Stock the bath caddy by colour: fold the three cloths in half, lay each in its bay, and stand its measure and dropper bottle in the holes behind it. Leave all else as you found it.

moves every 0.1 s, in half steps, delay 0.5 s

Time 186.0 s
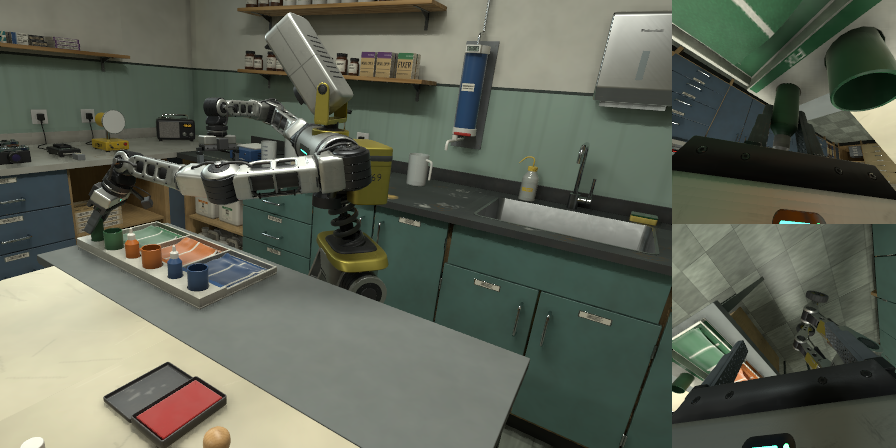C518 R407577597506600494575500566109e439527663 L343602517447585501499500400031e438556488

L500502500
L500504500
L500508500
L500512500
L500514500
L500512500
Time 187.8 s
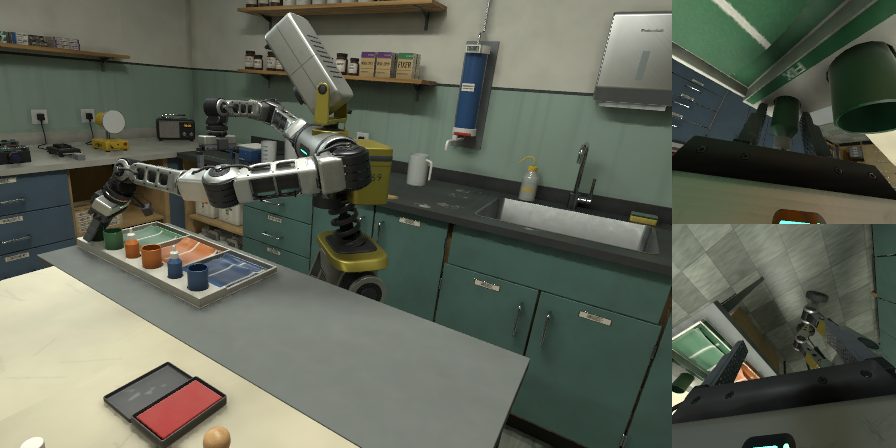C518 R407577597506600494575500566109e439527663 L342606517447585501499500400046e438558489

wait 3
L502492499
L504480500500500500503
L510462498499500498500
L517448500501500497507e498474473
L529440502500500496500
L539438502500500494509
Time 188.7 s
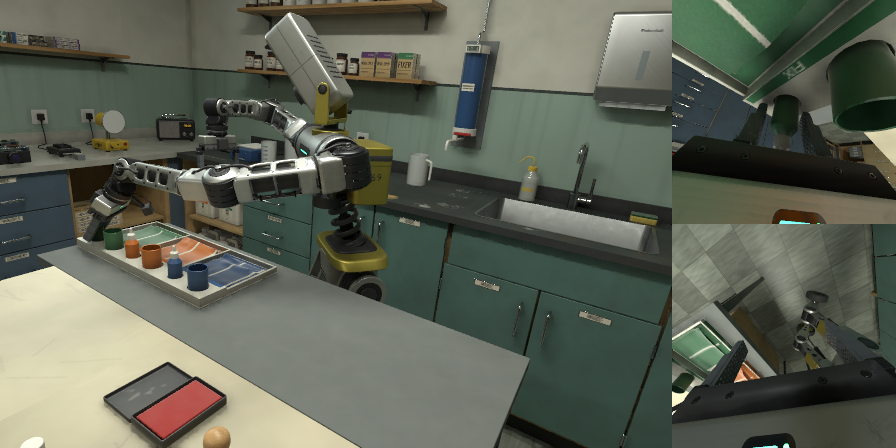C518 R407577597506600494575500566109e439527663 L343606517447585501499500400046e438558489

L553440505501500491500
L567446506500500489507
L574458508499500487500
L575470510499500487505e510488464
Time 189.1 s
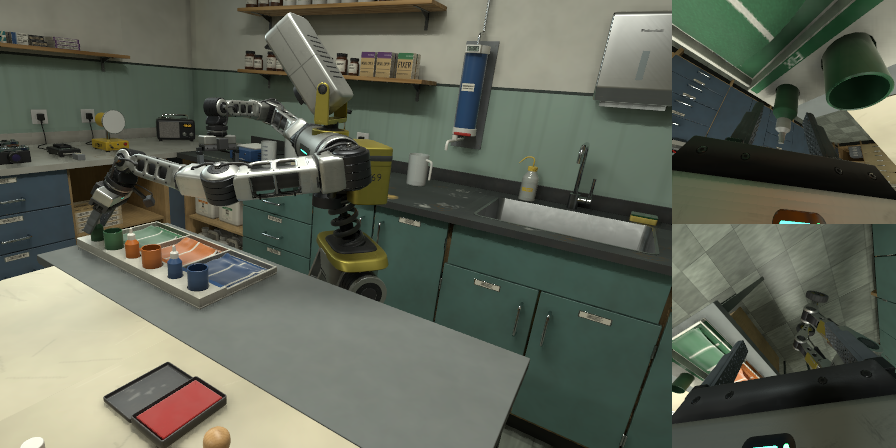C518 R407577597506600494575500566109e439527663 L345597517448585501499500400056e438554483

L573480512499500487500
L572484515501500487504
L575486516501500487500
L577488515501498487505
